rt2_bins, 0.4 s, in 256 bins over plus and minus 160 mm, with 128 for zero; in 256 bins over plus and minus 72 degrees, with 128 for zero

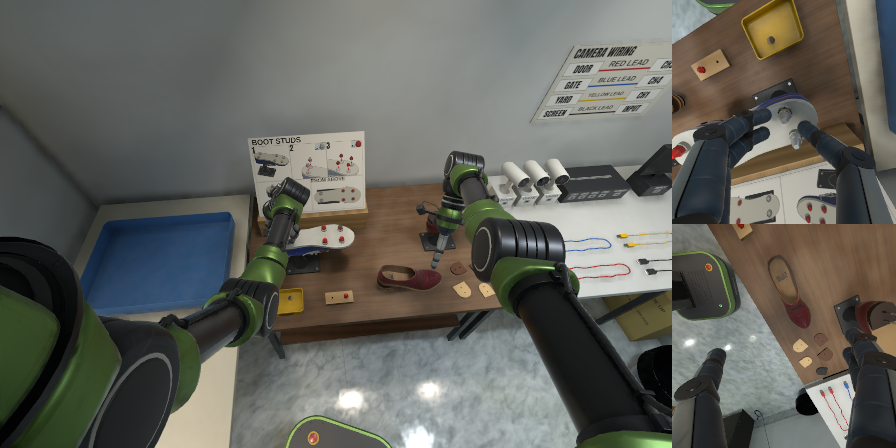R 673 -116 1089, 0 0 -100, 100 0 0, 126, tips 0 -75 146, 12 74 147, -12 74 147. L 628 354 989, -1 -6 -100, 11 99 -6, 29, tips 0 24 146, 12 -22 146, -12 -23 147. Base. Camera 108 22 1841, 58 17 -80, 28 -96 0

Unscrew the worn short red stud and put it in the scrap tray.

0 129 128 128 128 128 128 0 128 128 128 128 128 128 128 128 128 127 99 143 129 128 119 210 128 125 128 128 129 128 128 130 128 128 128 128
